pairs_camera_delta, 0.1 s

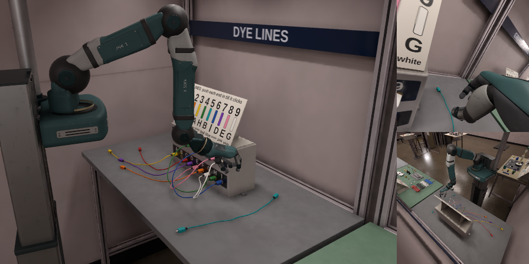R 119 134 1315, 29 77 57, 95 -20 -23, 14, tips 15 27 125, 16 67 125, 7 44 74. Base. Camera 737, -1 -94 -34

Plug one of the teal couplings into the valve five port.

position x=+40 y=+25 z=+12 rotation rx=+12.6 ry=+9.0 rz=+4.0 grip=-1 thumb thumb_x=-1 thumb_y=+0 thumb_z=+0 index index_x=+0 index_y=+0 index_z=+0 middle middle_x=+0 middle_y=+0 middle_z=+0 | base forward=+0 left=+0 turn_left=+0.0
